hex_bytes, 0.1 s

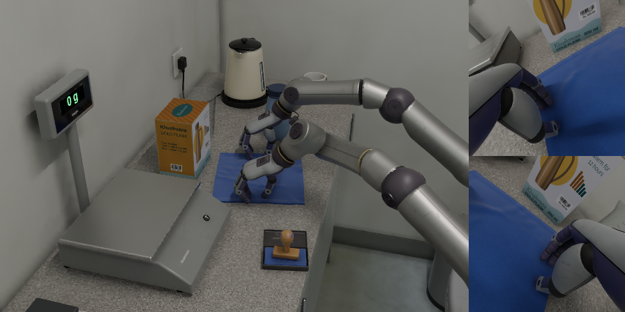R 66 908 1512, -2 100 0, -100 -2 7, 28, tips 16 29 137, 24 74 138, 6 73 138, -14 74 134. L 53 908 1301, -3 99 13, 100 3 -6, 28, tips 17 -28 136, 24 -73 138, 5 -74 137, -14 -74 134. Camera 927, 0 52 86, 100 1 0

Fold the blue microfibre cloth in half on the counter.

800801809800800800C208068457ED7F87DF7FA8007F37FA8027EC8007FF800800800800800C6C8017F17FA800800800800800800804818800
